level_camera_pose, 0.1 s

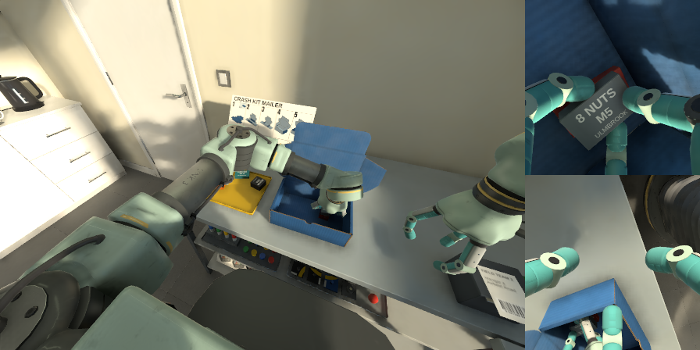R 360 363 176, -1 100 0, -97 -1 -25, 59, tips 0 -38 147, 33 19 147, -32 19 147. L 237 518 405, 17 88 44, 31 -47 83, 29, tips 0 18 143, 25 -10 145, -22 -8 145. Base. Head 22 42. Camera 1411, 0 67 74, 100 0 0
R590591294499600500403499475059t500500500i500500500m500500500 L559629351517588544531453583029t500500500i500500500m500500500 B500500500 E500500

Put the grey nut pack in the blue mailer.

R590591294500600500403500474059i500501500m500501500 L559631351517588544531453583015i499500500m501501500
